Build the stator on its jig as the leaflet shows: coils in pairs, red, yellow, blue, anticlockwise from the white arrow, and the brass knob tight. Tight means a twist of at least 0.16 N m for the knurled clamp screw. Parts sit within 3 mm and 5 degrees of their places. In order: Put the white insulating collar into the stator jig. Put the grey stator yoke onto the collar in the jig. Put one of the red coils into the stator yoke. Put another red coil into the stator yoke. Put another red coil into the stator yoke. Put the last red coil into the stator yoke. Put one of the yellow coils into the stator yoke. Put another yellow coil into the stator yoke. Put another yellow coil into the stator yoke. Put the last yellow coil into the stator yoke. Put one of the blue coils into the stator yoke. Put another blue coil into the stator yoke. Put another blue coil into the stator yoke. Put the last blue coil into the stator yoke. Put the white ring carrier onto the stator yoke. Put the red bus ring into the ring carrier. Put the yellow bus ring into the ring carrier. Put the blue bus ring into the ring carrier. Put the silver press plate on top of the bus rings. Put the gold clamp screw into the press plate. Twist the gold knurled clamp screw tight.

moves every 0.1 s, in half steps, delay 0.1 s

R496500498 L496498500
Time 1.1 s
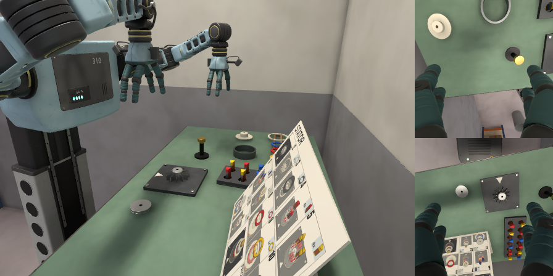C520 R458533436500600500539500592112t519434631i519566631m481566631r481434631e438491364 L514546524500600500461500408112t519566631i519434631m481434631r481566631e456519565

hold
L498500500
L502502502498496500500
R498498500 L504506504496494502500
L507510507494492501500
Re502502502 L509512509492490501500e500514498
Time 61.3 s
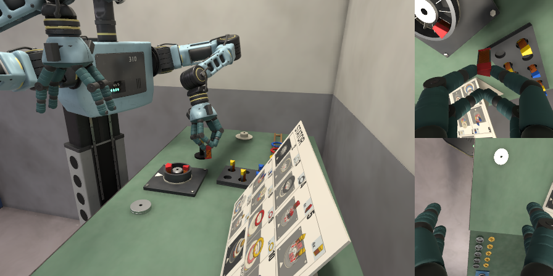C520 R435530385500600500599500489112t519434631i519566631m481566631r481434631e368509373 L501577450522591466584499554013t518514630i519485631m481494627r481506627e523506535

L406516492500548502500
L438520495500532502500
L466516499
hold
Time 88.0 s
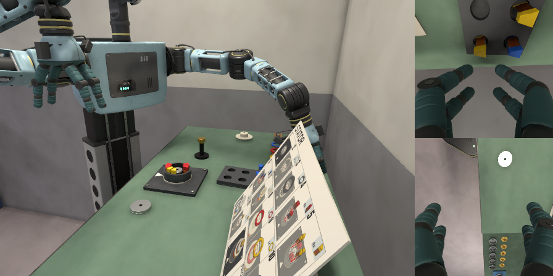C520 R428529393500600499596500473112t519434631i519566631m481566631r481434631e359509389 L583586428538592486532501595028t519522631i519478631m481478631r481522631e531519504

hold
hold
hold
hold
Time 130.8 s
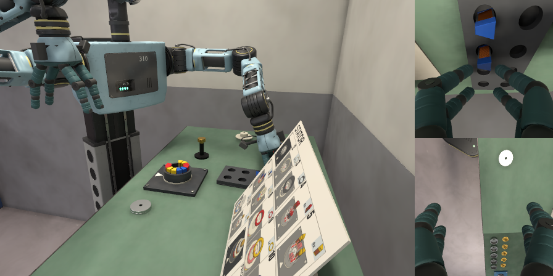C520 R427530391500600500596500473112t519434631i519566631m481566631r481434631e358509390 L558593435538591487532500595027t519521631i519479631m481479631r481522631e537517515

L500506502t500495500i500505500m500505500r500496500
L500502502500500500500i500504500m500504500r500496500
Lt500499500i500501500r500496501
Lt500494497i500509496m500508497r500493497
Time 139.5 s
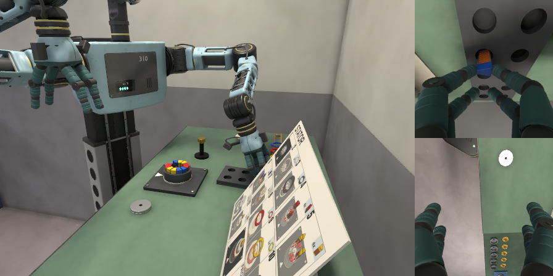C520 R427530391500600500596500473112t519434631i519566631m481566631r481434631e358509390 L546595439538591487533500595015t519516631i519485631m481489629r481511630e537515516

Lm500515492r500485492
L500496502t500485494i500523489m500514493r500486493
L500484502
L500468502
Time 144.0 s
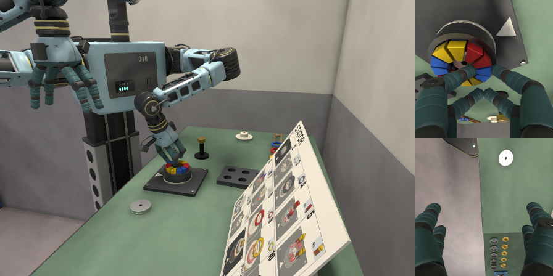C520 R427530391500600500596500473112t519434631i519566631m481566631r481434631e359509390 L474593457528591529429500570018t519517630i519483631m481492628r481508628e517517484

Lt500501500i500498500m500494501r500507501
Lt500501500m500492502r500508502
L500498502i500499500m500492502r500509502
L502486504m500493502r500507502
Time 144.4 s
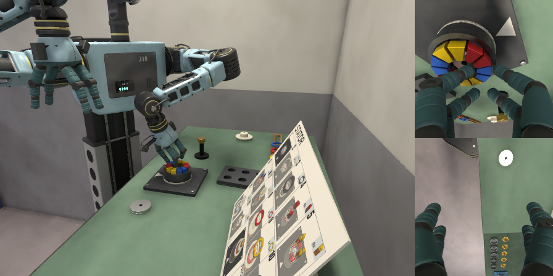C520 R427530391500600500596500473112t519434631i519566631m481566631r481434631e359509390 L475593457528591529429500570023t519520630i519480631m481486629r481514629e517517485

L505472506500498500500t500505500i500495500m500491501r500509501
L527460518498488502500m500493501r500507501
L553458533496476504500
L590470554491458507500
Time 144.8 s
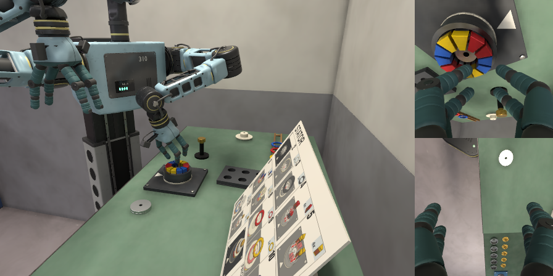C520 R426530391500600500596500473112t519434631i519566631m481566631r481434631e359509390 L476589458528592529428500569030t519523631i519477631m481478631r481522631e518516486

L618484570489444507500m500498500e593480634
L639498584487434509500r500501500e592486668
L647506591485428507500
L650510595484426505500
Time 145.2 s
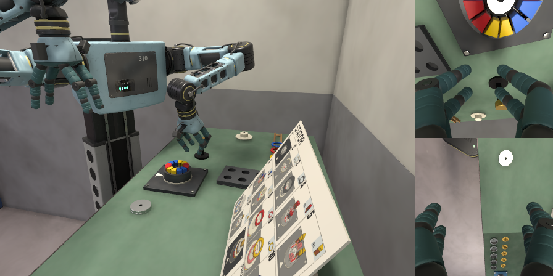C520 R427530391500600500596500473112t519434631i519566631m481566631r481434631e359509390 L495586468514595529410500544033t519525630i519475631m481475631r481524631e532512505

L650510595484426503500
L652512597484426503500
L652512597484426501500
L652514597482426498500e474516664
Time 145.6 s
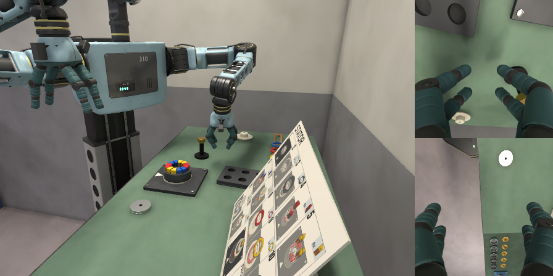C520 R427530392500600500596500473112t519434631i519566631m481566631r481434631e358509390 L515587481502597524401500510033t519525630i519475631m481475631r481525631e540514537

L652514597482426494500e462514643
L652514597485426493500e458512621
L652514597485424491500e457514599
L652512597485424491500
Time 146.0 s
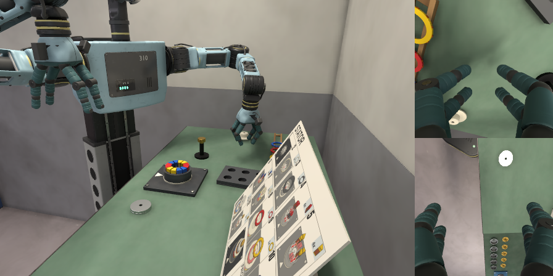C520 R427530392500600500596500473112t519434631i519566631m481566631r481434631e358509390 L542590497494599512406499465033t519525630i519475631m481475631r481525631e535516561

L649514595487426489500
L637516588489432487500
L618520578491442487500
L587524558493456489500
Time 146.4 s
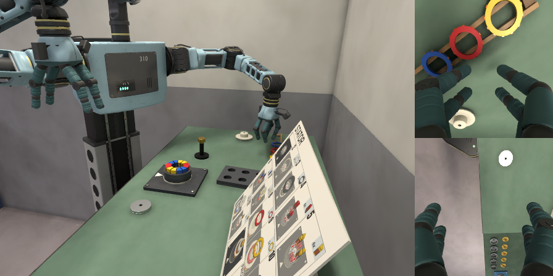C520 R427530392500600500596500473112t519434631i519566631m481566631r481434631e359509390 L565592510496600503427499432033t519525630i519475631m481475631r481525631e530518572

L557526539497472492500
L530520521
L513510511500494496500
hold
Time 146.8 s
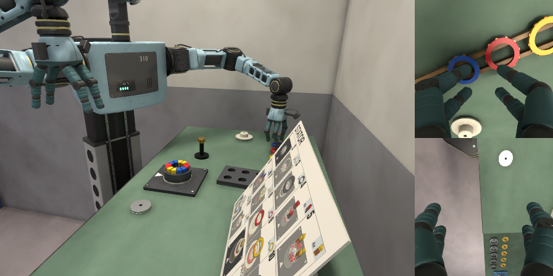C520 R427530392500600500596500473112t519434631i519566631m481566631r481434631e359509390 L574596516499600500438499421033t519525630i519475631m481475631r481525631e529519574

hold
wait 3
L498500500
L498500498
hold
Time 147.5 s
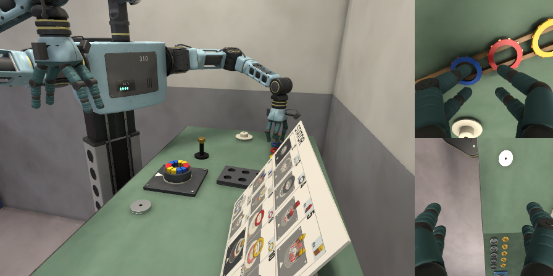C520 R427530392500600500596500473112t519434631i519566631m481566631r481434631e359509390 L575596517500600500439500421033t519525630i519475631m481475631r481525631e529519574

hold
L496498500
hold
hold
hold
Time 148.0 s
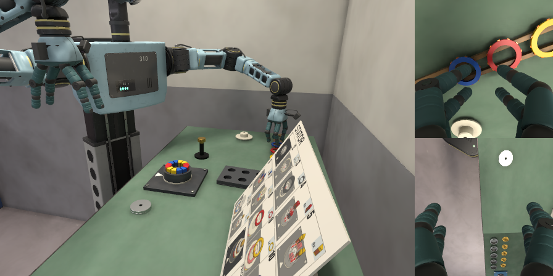C520 R427530392500600500596500473112t519434631i519566631m481566631r481434631e359509390 L575596516500600500439500421033t519525630i519475631m481475631r481525631e529519574

B500500501
B502496508
B505490520
B509483535
B512477548
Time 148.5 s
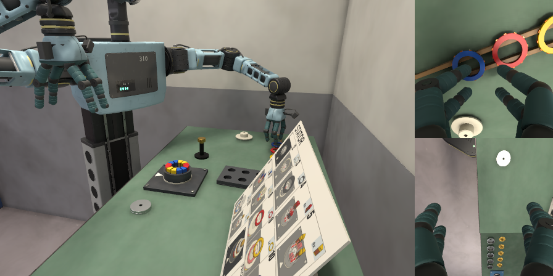C520 R431529390500600499597500477112t519434631i519566631m481566631r481434631e361509386 L573596520500600500442500419033t519525630i519475631m481475631r481525631e526519575

B515472558
B518469566
B520467572
L500500502 B520466574
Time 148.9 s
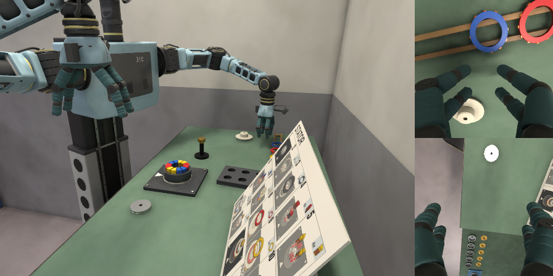C520 R448530380500600500600500495112t519434631i519566631m481566631r481434631e379509366 L565596534500600500458500409033t519525630i519475631m481475631r481525631e510519579

B519466572
B518469567
B516472559
B512477548
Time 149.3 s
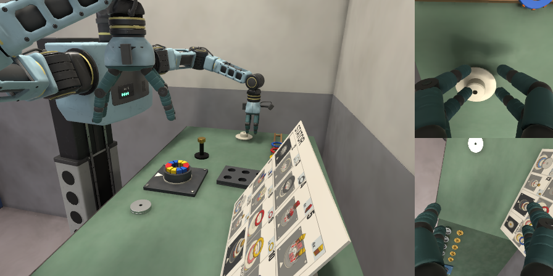C520 R471530373500600500599500516112t519434631i519566631m481566631r481434631e406509345 L553596548500600500477500403033t519525630i519475631m481475631r481525631e489519581

B509483536
B506490522
hold
hold
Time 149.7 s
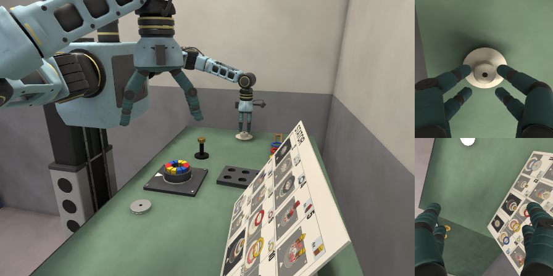C520 R481530371500600500597500525112t519434631i519566631m481566631r481434631e423509336 L546596553500600500487500401033t519525630i519475631m481475631r481525631e478519580

hold
hold
hold
L501488494
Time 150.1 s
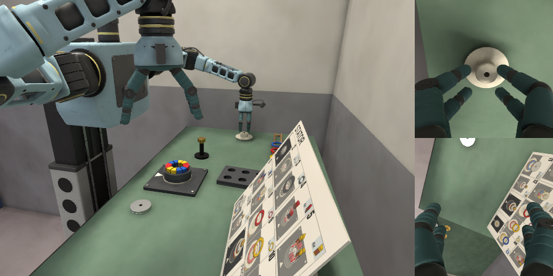C520 R481529372500600500597500525112t519434631i519566631m481566631r481434631e423509336 L546596554500600500486500401033t519525630i519475631m481475631r481525631e478519580

L501480494
L501484494
L499494494500502500500
L498502496
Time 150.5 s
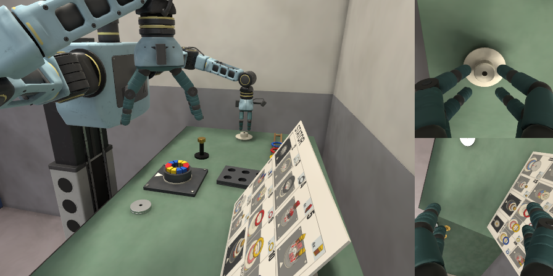C520 R481530372500600500597500525112t519434631i519566631m481566631r481434631e423509336 L547594553500600500486500401033t519525630i519475631m481475631r481525631e478519580

hold
hold
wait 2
L498506500
L498516500
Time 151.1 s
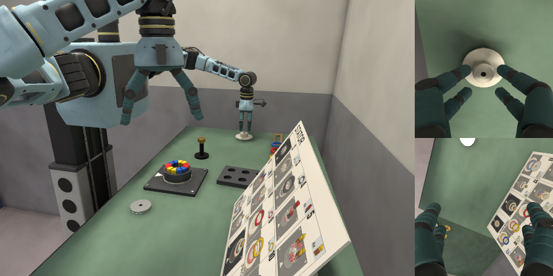C520 R481530372500600500597500525112t519434631i519566631m481566631r481434631e423509336 L547595552500600500485500401033t519525630i519475631m481475631r481525631e478519580

L496530500
L496538500
L496538500
L496532500t499495500i500505500m500505500r500494500
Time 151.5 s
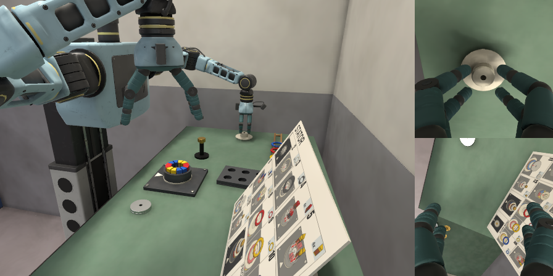C520 R481530371500600500597500525112t519434631i519566631m481566631r481434631e423509336 L547599552500600500486500401033t519525630i519475631m481475631r481525631e479519579

L496522502t499489500i500512500m500511500r500488500
Lm500511500r500488500
L498506500t500500501i500502500m500502500r500498500
L498502500t500497499i500506498m500507498r500493497
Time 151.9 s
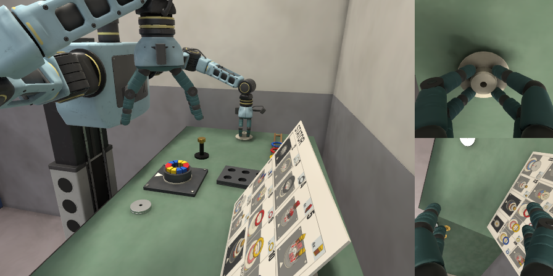C520 R481530372500600500597500525112t519434631i519566631m481566631r481434631e423509336 L546603552500600500486500401018t518517631i519483631m481482631r481517631e480520579

Lt500493496i500513494m500514494r500486493
Lt500488495i500518492m500518492r500481492
Lt500490496
Lt500492497
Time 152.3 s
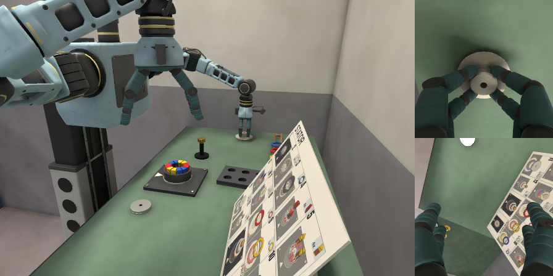C520 R481530372500600500597500525112t519434631i519566631m481566631r481434631e423509336 L546603552500600500486500401014t518515630i519485630m481484630r481515630e480520579

L496496498
L494484496m500515494
L491470485500506498500
L479458458500520500500
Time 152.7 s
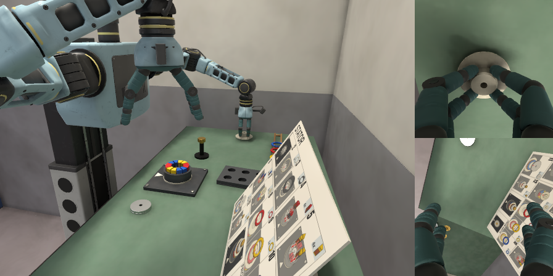C520 R481530372500600500597500525112t519434631i519566631m481566631r481434631e423509336 L546603552500600500485500401014t519515630i519485630m481485630r481515630e480520579

L464452425500536500500
L447456387500552500500
L434466360500564500500
L427474343500572500500e536492483
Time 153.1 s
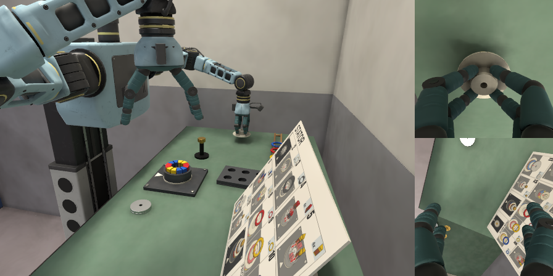C520 R481530372500600500597500525112t519434631i519566631m481566631r481434631e423509336 L541596540501600500466501406014t519515630i519485630m481485630r481515630e478519580

L422478337500576502500e553490470
L420480335500576502500e566488457
L416480334498578502500e575482444
L411480338498578502500
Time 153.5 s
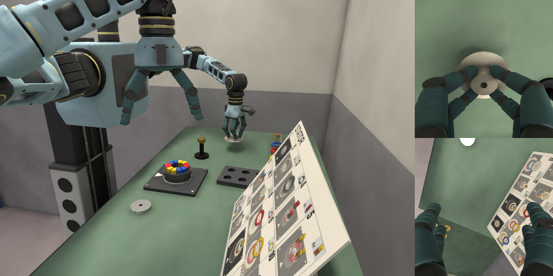C520 R481530371500600500597500525112t519434631i519566631m481566631r481434631e423509336 L531593518501600501436501423014t519515630i519485630m481485630r481515630e485518576

L403480343498578502500
L392480350500578502500
L382482357500578502500
L375482361498578502500e581488376
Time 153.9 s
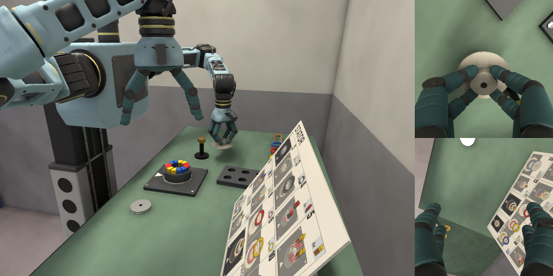C520 R481530371500600500597500525112t519434631i519566631m481566631r481434631e423509336 L515589490501600501408501461014t519515630i519485630m481485630r481515630e498516564

L373482365498578502500e576488362
L371480367498578502500e567486345
L373482369498576502500
L380488377498572502500
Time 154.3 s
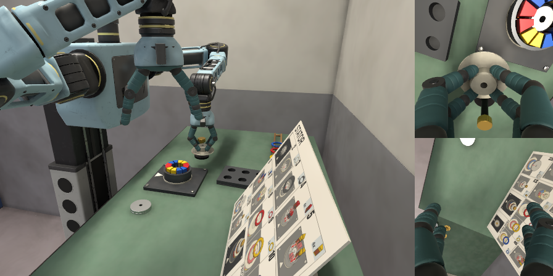C520 R481530371500600500597500525112t519434631i519566631m481566631r481434631e423509336 L496586468501600501400501502014t519515630i519485630m481485630r481515630e511514543

L393494393498564502500
L417504419498548502500
L442512447498532502500
L468512471498518502500
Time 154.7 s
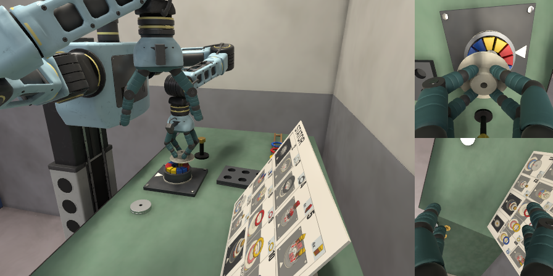C520 R481530371500600500597500525112t519434631i519566631m481566631r481434631e423509336 L480586452501600501406501534014t519515630i519485630m481485630r481515630e516514519

hold
hold
hold
hold
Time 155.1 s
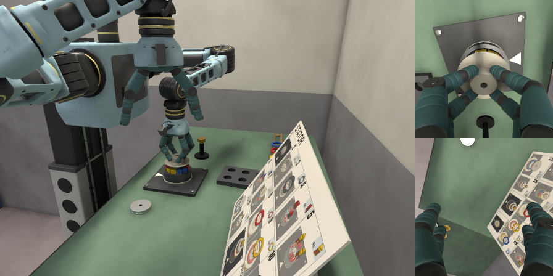C520 R481530371500600500597500525112t519434631i519566631m481566631r481434631e423509336 L477587449500600500408500539014t519515630i519485630m481485630r481515630e515515513

hold
L498500502
L498500504
hold
L498500504
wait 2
L498506504
L500512504
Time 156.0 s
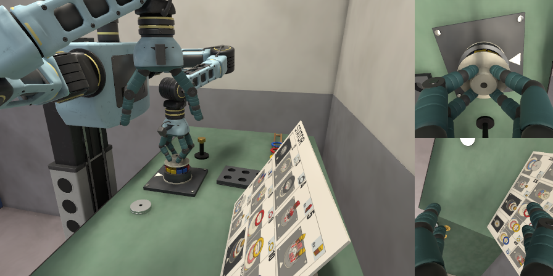C520 R481530371500600500597500525112t519434631i519566631m481566631r481434631e423509336 L477588449500600500408500539014t519515630i519485630m481485630r481515630e515516513

L500516504
L500516504
L498512504
hold
